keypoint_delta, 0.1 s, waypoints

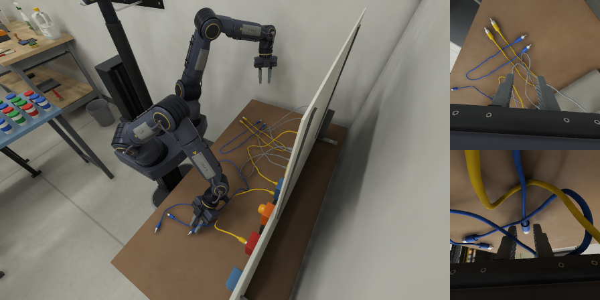R -173 826 305, -50 76 -41, 63 0 -77, 25. L 176 595 990, 1 96 -29, 100 0 3, 34. Base. Camera 1652, -5 76 65, 100 6 0

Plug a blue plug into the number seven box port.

R500489499501500501500500501 L500500500499499498499499499 B500500500
